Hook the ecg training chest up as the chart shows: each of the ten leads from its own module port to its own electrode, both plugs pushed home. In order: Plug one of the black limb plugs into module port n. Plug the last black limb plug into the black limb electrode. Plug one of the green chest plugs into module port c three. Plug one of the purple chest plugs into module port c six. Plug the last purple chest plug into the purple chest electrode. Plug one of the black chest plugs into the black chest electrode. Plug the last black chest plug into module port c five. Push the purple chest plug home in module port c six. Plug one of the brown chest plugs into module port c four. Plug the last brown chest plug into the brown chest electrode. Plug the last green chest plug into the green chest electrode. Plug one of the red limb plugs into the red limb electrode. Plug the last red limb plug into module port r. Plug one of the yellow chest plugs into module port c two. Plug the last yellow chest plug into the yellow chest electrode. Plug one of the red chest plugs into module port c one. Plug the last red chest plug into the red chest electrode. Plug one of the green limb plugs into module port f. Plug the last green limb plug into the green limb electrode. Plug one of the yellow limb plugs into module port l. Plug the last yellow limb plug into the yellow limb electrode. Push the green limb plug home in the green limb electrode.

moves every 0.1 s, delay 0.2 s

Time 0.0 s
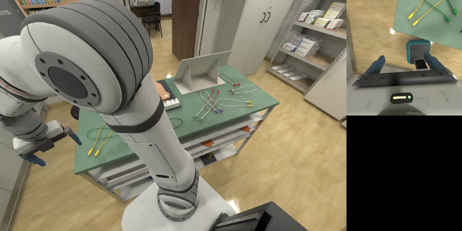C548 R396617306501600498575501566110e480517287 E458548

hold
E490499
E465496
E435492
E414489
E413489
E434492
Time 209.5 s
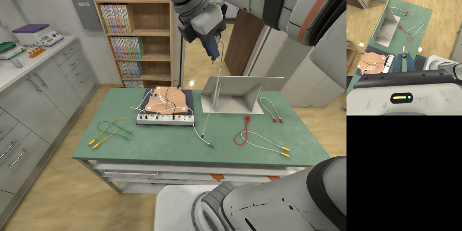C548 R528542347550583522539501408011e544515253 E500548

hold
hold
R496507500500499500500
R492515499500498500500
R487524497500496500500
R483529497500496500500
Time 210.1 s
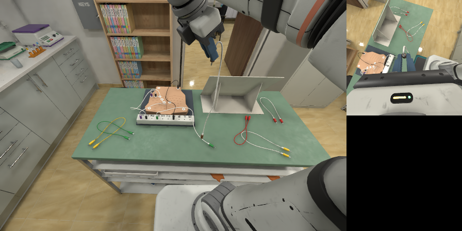C548 R527544346550583523539501408011e544515253 E500548

R481532498500496500500
R480532500500495501500
R479531501500495501500
R478530501500495501500
R476530502499495500500
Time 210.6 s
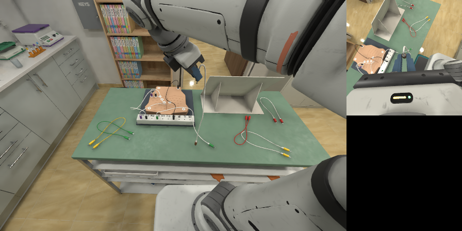C548 R518560346548583527547502412011e546515253 E500548

R475530501499494500500
R477529502500494501500
R479528502500494501500
R479528503500494501500
R478528505500493500500
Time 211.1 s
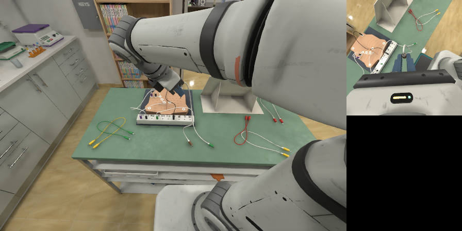C548 R505576347545583531555501417011e543514259 E500548

R478528505500493500500
R478529505500493501500
R477529508500493501500
R476529510500492500500
R476529511500492500500
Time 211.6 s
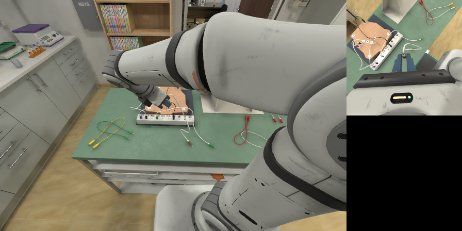C548 R493592349541584537565501424011e536514265 E500548

R477528511500492501500
R479527511500492501500
R479527511500492500500
R480527514500491500500
R481526517500490501500
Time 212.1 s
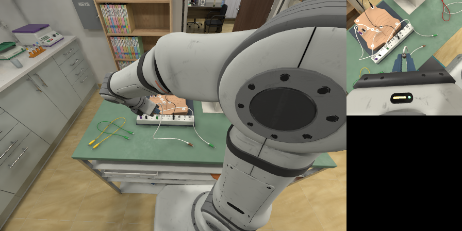C548 R480607355535584542576501434011e525515274 E500548

R484526521500490501500
R486526524500489500500
R488524526500489500500
R490522527501489501500
R491521529501488501500
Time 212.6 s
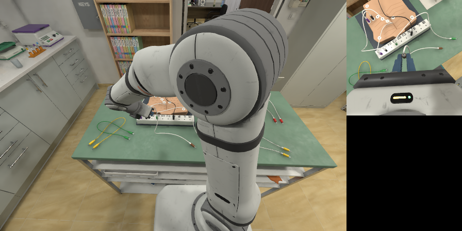C548 R471622365527584547586500450011e514519284 E500548

R491521529500488500500
R492521528500490500500
R494522526501491500500
R496527522501492500500
R497531519500494500500
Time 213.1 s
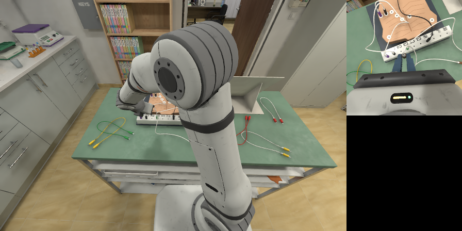C548 R465634380517584552595501467011e507524295 E500548

R497530514500496501500
R497526510500497501500
R499520504
R500515501
R501508500
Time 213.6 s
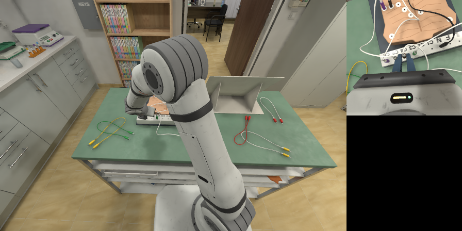C548 R464649388512584553597501476011e501531306 E500548

R501503500
hold
hold
hold
hold
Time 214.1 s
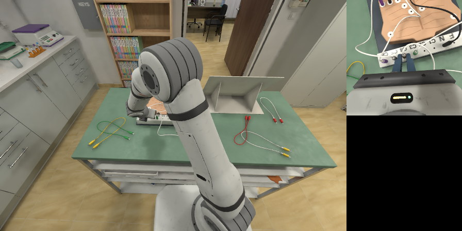C548 R464652388512584553597502476011e499533308 E500548

hold
hold
hold
hold
hold
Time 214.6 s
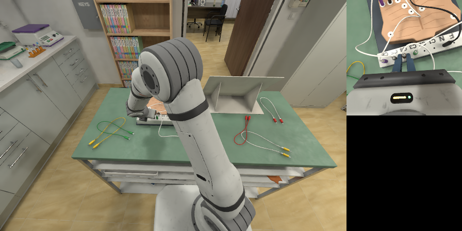C548 R464652388512584553597502476011e499533308 E500548

hold
hold
hold
hold
hold
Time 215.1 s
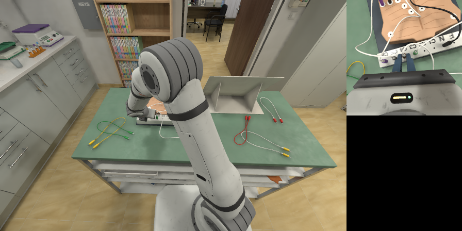C548 R464652388512584553597502476011e499533308 E500548

hold
hold
hold
hold
hold
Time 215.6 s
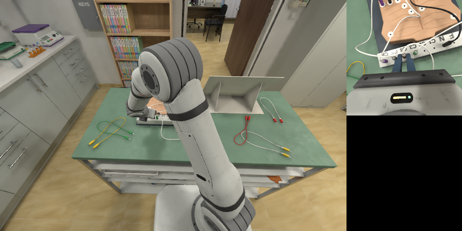C548 R464652388512584553597502476011e499533308 E500548

hold
hold
hold
hold
hold
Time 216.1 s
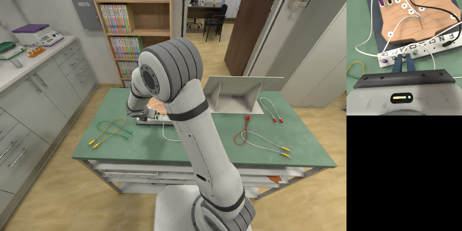C548 R464652388512584553597502476011e499533308 E500548

hold
hold
hold
hold
hold
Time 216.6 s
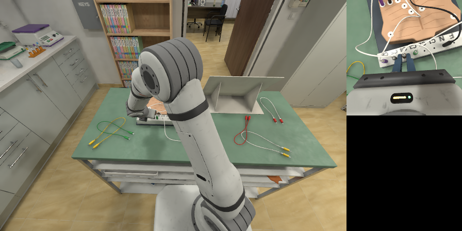C548 R464652388512584553597502476011e499533308 E500548

hold
hold
hold
hold
hold
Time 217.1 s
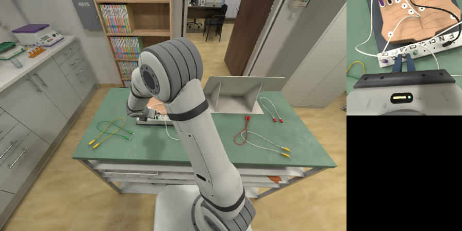C548 R464652388512584553597502476011e499533308 E500548

hold
hold
hold
hold
hold
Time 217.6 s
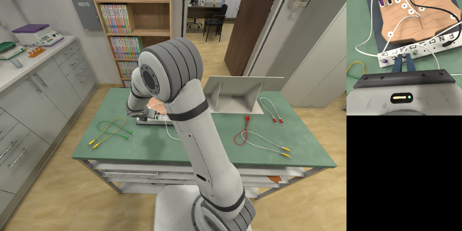C548 R464652388512584553597502476011e499533308 E500548

hold
R502501502
R503502504
R503503503
R501503501
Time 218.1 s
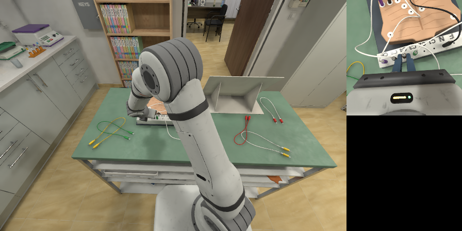C548 R464652389512584553597502476011e499533308 E500548

R500503499
R500504500
R500504500
R501504500
R501505500
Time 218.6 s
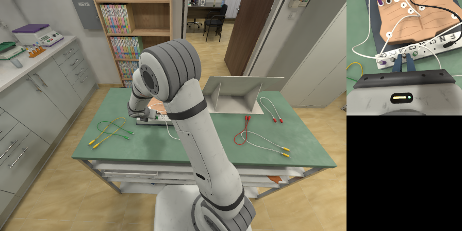C548 R465654389512584553597502476011e499534310 E500548

R501505500
hold
hold
hold
hold
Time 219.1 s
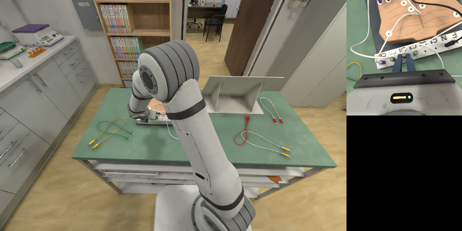C548 R465655389511584553597502476011e498534310 E500548

hold
hold
hold
hold
hold
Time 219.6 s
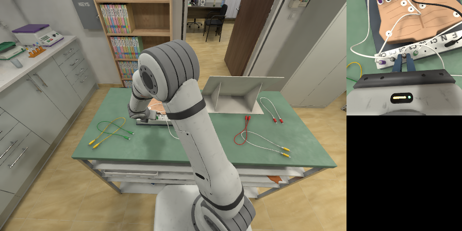C548 R465655389511584553597502476011e498534310 E500548

hold
hold
hold
hold
hold
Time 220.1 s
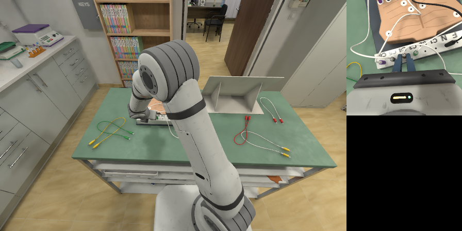C548 R465655389511584553597502476011e498534310 E500548

hold
hold
hold
hold
hold
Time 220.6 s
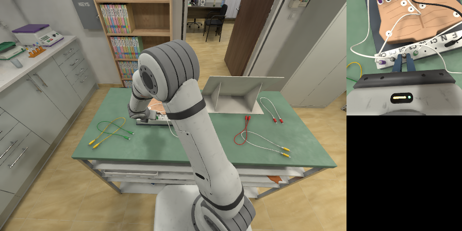C548 R465655389511584553597502476011e498534310 E500548

hold
R501504500
R501506500
R502507500
R502508500
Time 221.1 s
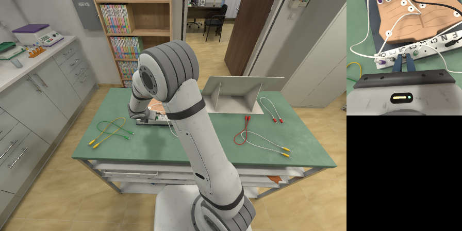C548 R465656389511584554597502476011e498535311 E500548

R502509500
R502510500
R502510500
R502513500
hold
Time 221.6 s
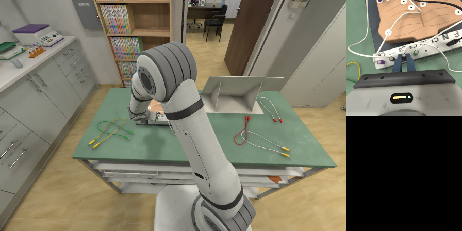C548 R464657389511583555597502476011e497536312 E500548

hold
hold
hold
hold
hold
hold
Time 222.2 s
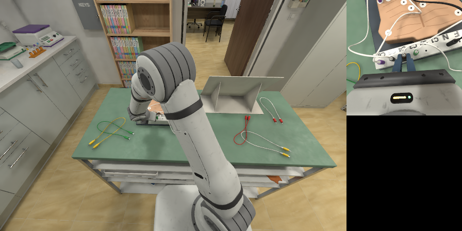C548 R464657390511582556597502476011e496536312 E500548

hold
hold
hold
R502509501
R502505501
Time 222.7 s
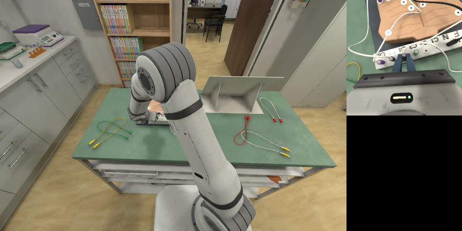C548 R464657389511582556597502476011e496536312 E500548

R502502501
R502499501
hold
hold
R502499501501500499515
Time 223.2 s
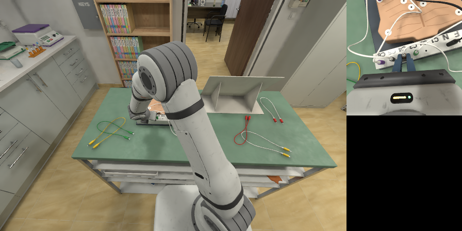C548 R465657389511584553597502476011e498535311 E500548

R502499501500500499509
hold
hold
R500498499
R499493495
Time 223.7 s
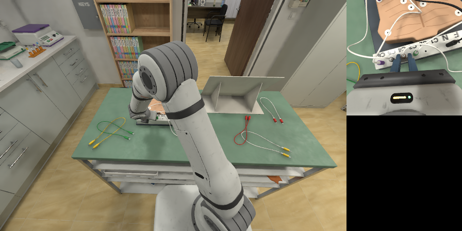C548 R465657389511584553597502477020e498535311 E500548

R498486491
R497482488
R497481486
R498484488
R499489492
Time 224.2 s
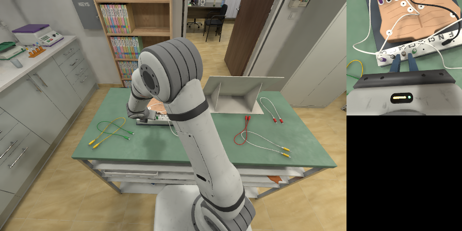C548 R464652386512584553597501477020e499532307 E500548

R499495496
hold
hold
hold
R500491498500500500510
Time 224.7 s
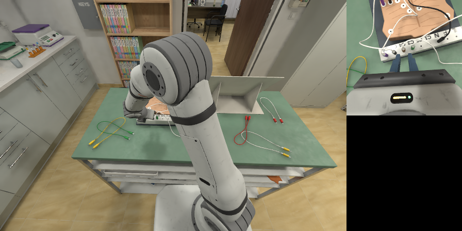C548 R464647382512584553597501477020e501529303 E500548

R500482495500500499500
R507478490498497494500
R515482488496494488500
R521490490494493485500
R522498492493493485500
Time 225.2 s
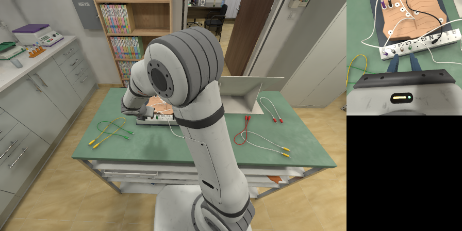C548 R465640379515584552598495480030e504526299 E500548

R521501493493493486500
R521501493493492486500
R521502493492492486500
R521503493491493486500
R520503494491493486500
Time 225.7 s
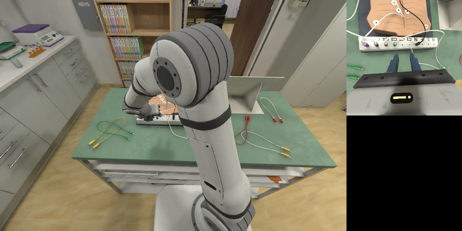C548 R477640374531584545594467496030e507525297 E500548

R520502493490493487500
R521502493489493488500
R521502493489492488500
R521502493489493488500
R521501493488493489500
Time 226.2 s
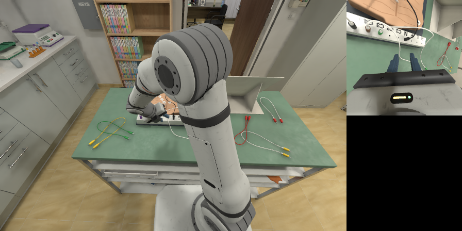C548 R489642370545582534583447517030e507525299 E500548

R521502494488493489500
R521502494488493490500
R520502493487493490500
R519501493486493490500
R520501493486494491500
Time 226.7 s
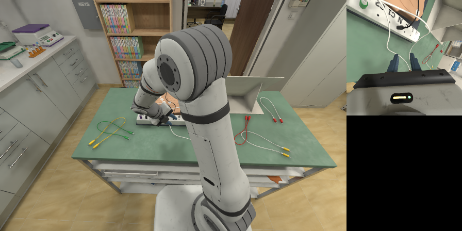C548 R499643366557579525569439538030e508526301 E500548

R521502494486494492500
R521502493486494492500
R521501493485494492500
R520501493485494493500
R519502493485494494500
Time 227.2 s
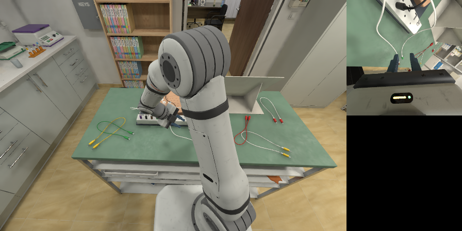C548 R512644361568573511551443564030e508527305 E500548

R520503492484494494500
R520503492484495494500
R520503492484495495500
R519502492483495496500
R520501493483495496500
